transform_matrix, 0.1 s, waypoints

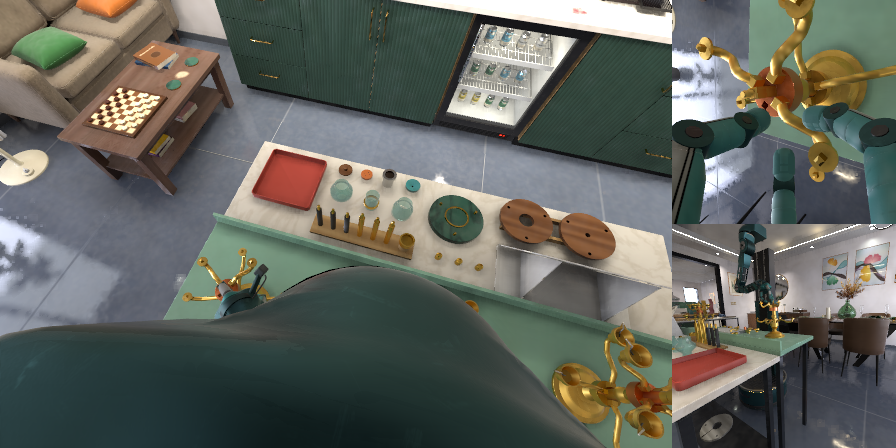R 173 289 1029, 27 53 -80, -43 -68 -59, 31, tips 0 -21 154, 22 13 153, -22 13 152. Base. Camera 91 18 1719, 44 13 -89, 28 -96 0
matrix: 0.863 -0.428 0.267 0.173 -0.503 -0.680 0.533 0.289 -0.047 -0.595 -0.802 1.029; gripper: 0.031; thumb: 0.000 -0.021 0.154; index: 0.022 0.013 0.153; middle: -0.022 0.013 0.152
base: 0.000 0.000 0.000

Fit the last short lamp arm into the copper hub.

matrix: 0.863 -0.431 0.263 0.173 -0.502 -0.678 0.536 0.289 -0.053 -0.595 -0.802 1.044; thumb: 0.000 -0.020 0.153; index: 0.022 0.012 0.153; middle: -0.022 0.012 0.152
